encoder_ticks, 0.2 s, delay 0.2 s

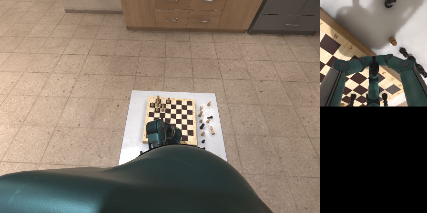R joints -27 -7 113 -41 -101 -101, 339 54 481, 0 1 -100, -48 88 0, 8, tips 0 -11 152, 12 7 152, -10 6 152. Torso joints 385. Camera 94 23 1264, 48 17 -86, 34 -94 0
1738,1963,3333,1585,904,899,8,0,-11,152,12,7,152,-10,6,152,385

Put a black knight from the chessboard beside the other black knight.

1772,1878,3290,1591,992,987,0,0,-2,148,-1,0,145,2,-1,145,385
